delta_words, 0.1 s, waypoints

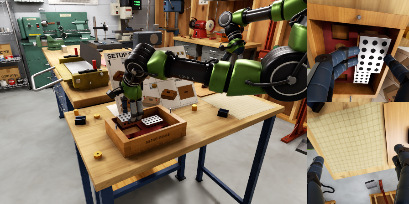R 380 266 950, 0 100 0, -36 0 93, 126, tips 0 -75 146, 12 74 147, -12 74 147. L -74 346 621, -2 100 5, -53 -5 84, 45, tips 0 56 144, 12 -5 143, -12 -5 144. Base. Camera 427, 0 41 91, 100 0 0

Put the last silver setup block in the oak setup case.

R right 1 tipaway 0 L right 2 down 6 away 1 tipaway 0 close 15t500473499i500516491m500517490
